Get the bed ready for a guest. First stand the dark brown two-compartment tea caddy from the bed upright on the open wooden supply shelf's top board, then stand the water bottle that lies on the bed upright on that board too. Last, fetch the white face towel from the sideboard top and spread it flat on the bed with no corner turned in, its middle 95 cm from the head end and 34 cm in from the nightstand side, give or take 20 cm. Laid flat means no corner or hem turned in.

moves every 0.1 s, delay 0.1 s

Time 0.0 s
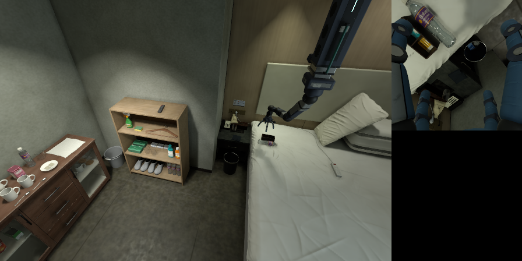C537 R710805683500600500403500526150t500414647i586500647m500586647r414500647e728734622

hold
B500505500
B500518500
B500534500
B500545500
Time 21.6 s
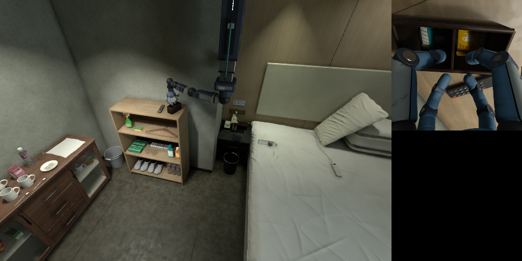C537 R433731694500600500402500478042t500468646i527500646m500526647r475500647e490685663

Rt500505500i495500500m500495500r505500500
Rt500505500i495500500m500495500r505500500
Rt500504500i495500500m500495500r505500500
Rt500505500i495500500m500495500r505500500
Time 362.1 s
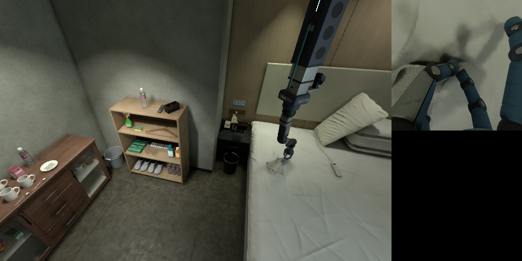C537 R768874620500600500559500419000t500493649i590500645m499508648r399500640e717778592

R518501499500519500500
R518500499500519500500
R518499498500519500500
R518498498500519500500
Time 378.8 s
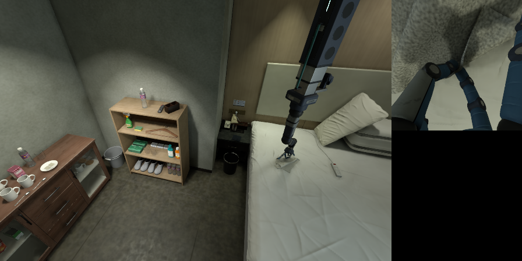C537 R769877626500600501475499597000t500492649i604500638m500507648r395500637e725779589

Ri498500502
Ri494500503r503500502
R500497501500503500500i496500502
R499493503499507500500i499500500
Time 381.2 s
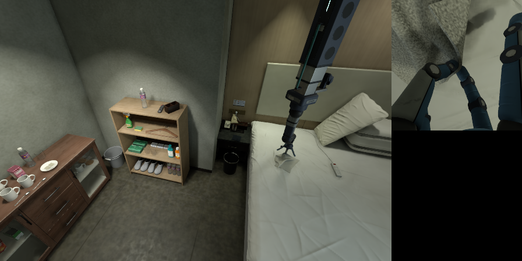C537 R770869636500600500555500584000t500492649i595500644m502507648r401500641e727779593

hold
hold
R500499500
Re497507497
Re496513495
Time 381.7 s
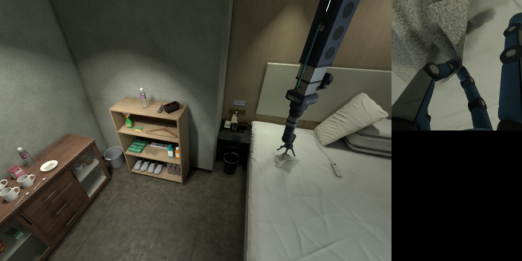C537 R770869636500600500555500584000t500492649i595500644m502507648r401500641e727780592

Re495516495
Re496517495
Re496519496
Re496520496
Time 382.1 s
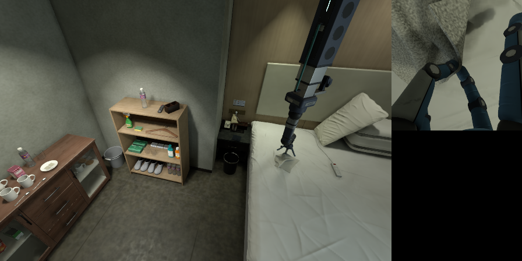C537 R770869636500600500555500584000t500492649i595500644m502507648r401500641e725788590

Re497518497
Re498516498
R500501500e498513499
Re499509499
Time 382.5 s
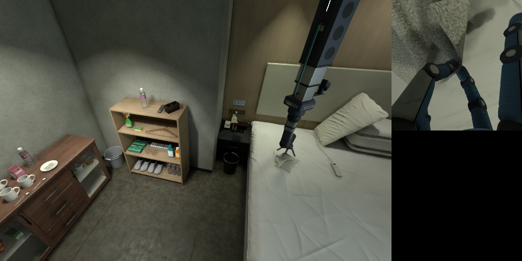C537 R770869636500600500555500584000t500492649i595500644m502507648r401500641e724795589

hold
hold
hold
hold
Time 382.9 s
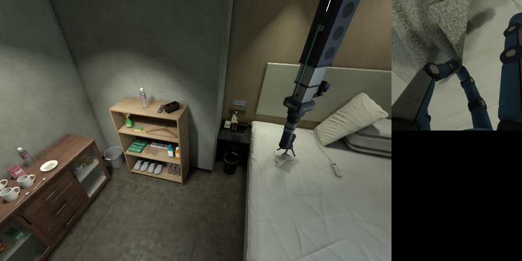C537 R770869636500600500555500584000t500492649i595500644m502507648r401500641e724796589

hold
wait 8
R501498503498505503500
R502496506495511505500
R504496508494513506500
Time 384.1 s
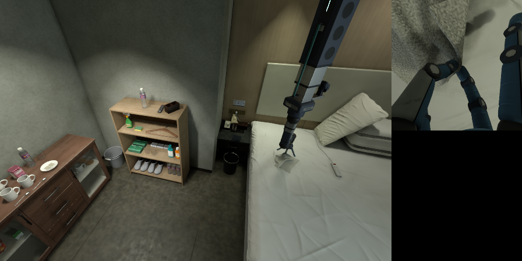C537 R770868638496600497561505579000t500492649i595500644m502507648r401500641e726795592

R502496507494513507500
R502496507494512507500
R502496508494512507500
R503496506494513507500
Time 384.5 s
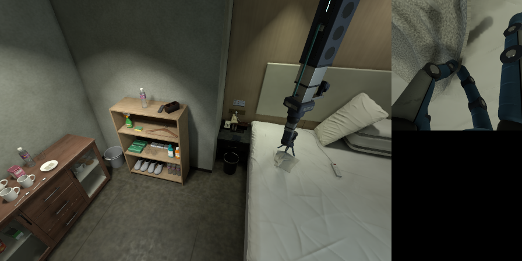C537 R771866640485598489574518565000t500492649i595500643m503507648r401500641e734792602

R503496507494513507500
R503496507493512506500
R502496507494511506500
R501498503497507504500
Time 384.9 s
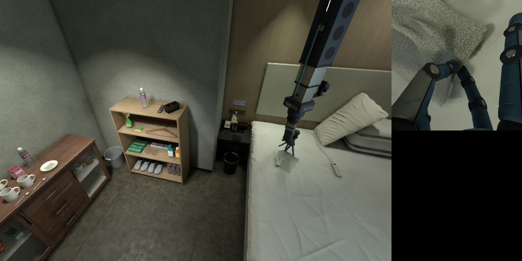C537 R772864643473595485582531548000t500492649i595500643m503506648r401500641e742787613

R501499502499502501500
hold
hold
hold
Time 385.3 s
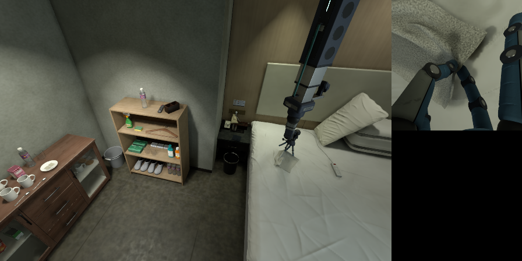C537 R772864643471595485583532546000t500492649i595500643m503506648r401500641e743786615

hold
hold
hold
hold
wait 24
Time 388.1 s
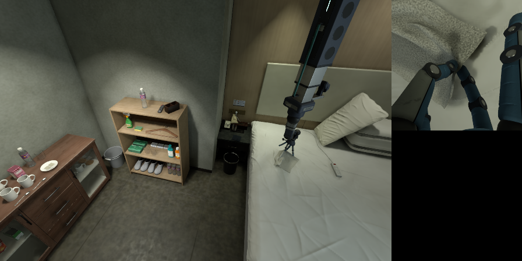C537 R772864643471595484583532546000t500492649i595500643m503506648r401500641e743786615

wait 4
R501503504499498498500
R502506508497496496500
R503507511497495495500e500499504
R504508511498495495500e500502497
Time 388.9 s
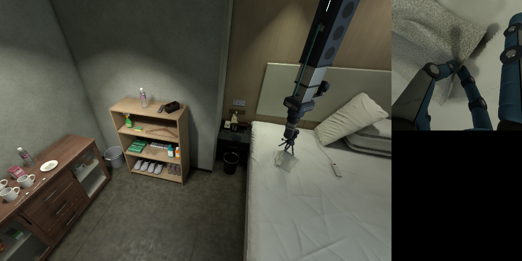C537 R773866646477595480582530549000t500492648i595500643m503506648r401500641e743785617

R503510508499495496500e502503494
R501510507501495497500e504503493
R499510505503495498500e503502495
R499510504503495499500e502501497
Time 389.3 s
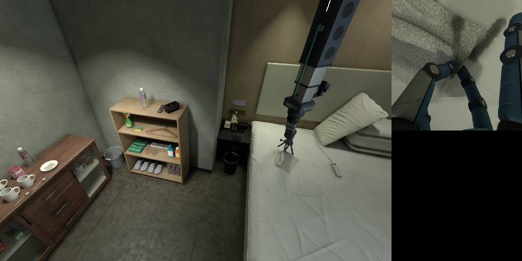C537 R773871650483596479579526555000t500492648i595500643m503506648r401500641e744785616

R500511503503496499500e503499500
R501511504503496499500e503498502
R501507502e502499502
hold
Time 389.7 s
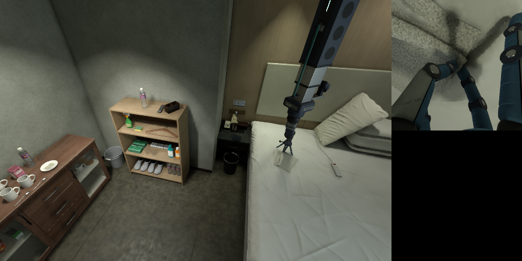C537 R773875651485597481576524560000t500492648i595500643m503506648r401500641e745784617

R500500500
hold
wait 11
Rt500525482i507500496m497467473r496500497
Rt500505492i513500491m497490489
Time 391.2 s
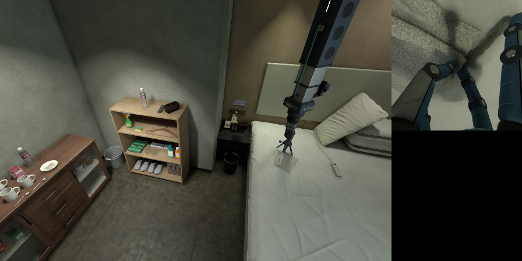C537 R773875651485597481576524560000t500492648i596500643m503506648r401500641e745784617

Rt500485498i513500491m497515497r489500492
Rt500482499i515500488m497522499
Rt500478501m496525501
Rt500489501m499515502
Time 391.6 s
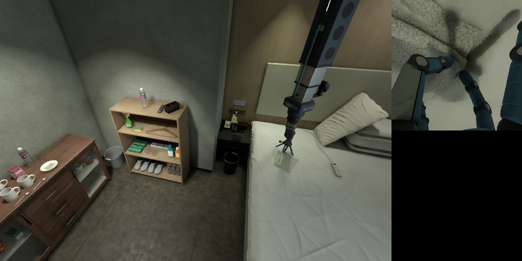C537 R773875651485597481576523560033t500475646i609500634m500524646r392500635e745784617

Rt500496500i507500494m500505501r496500496
Rt500501500i504500496r496500496
Ri504500496
Rm500499500r498500498
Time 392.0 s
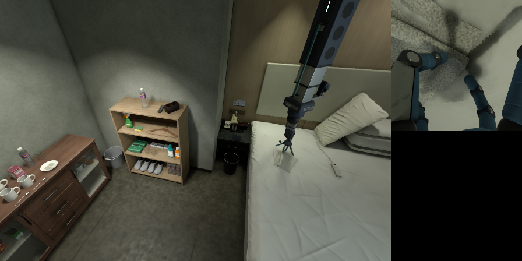C537 R773875651485597481576523560042t500471647i613500630m500529646r391500634e745784617

Ri501500499
hold
hold
R501499501502500498500
R502496502506500496500
